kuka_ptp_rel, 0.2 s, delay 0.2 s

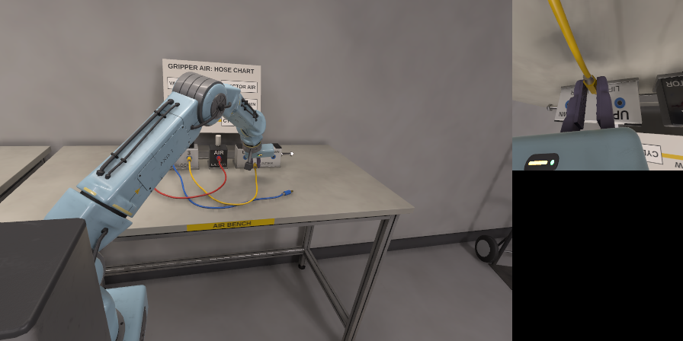R joints 47 50 11 69 -18 46 -41, 604 -455 55, 33 -19 -92, 17 98 -14, 14. Torso joints 472. Base. Camera -322 -207 472, 88 -25 -42, -23 -97 8

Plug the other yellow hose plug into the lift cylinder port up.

PTP_REL {A1 -0.53, A2 0.15, A3 0.26, A4 -0.19, A5 -0.30, A6 0.12, A7 -0.67}
GRIP(0.0)
